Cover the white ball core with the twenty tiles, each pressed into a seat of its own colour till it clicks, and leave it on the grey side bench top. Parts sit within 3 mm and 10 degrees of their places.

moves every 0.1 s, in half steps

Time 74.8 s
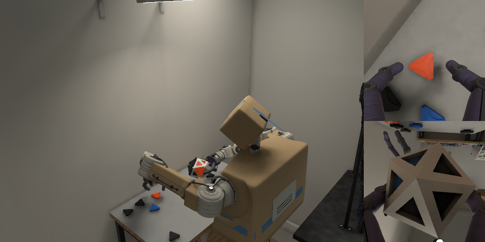C522 R513719608423507437563500423086t500450645i500553646e619687634 L451742596506589546599499488066t500542646i500459647e462657512

L496516496
L500504496
hold
hold
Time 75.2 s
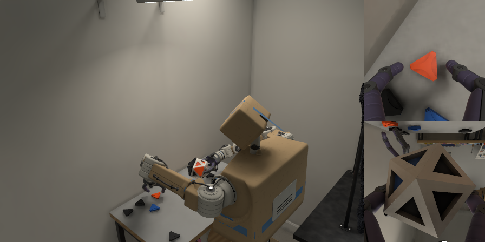C522 R513719608423508436564497423086t500450645i500553646e619686634 L450744596505589546599502486066t500542646i500459647e462659513

L499510494t500495500i500505500
L497522494500500502500
L497524494t500495500i500505500
L500518496t500495500i500505500
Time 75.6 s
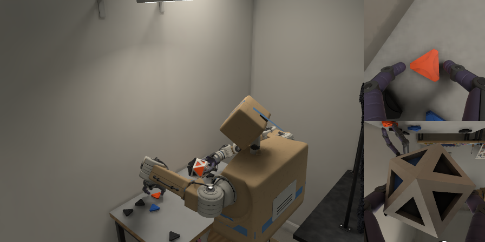C522 R513719608423508436564497423086t500450645i500553646e619686634 L450748596504589545599502486057t500537646i500464647e462661513

L500510496t500495500i500505500
L500502496500500500500t500495500i500505500
L500496496t500495500i500505500
Lt500495500i500505500
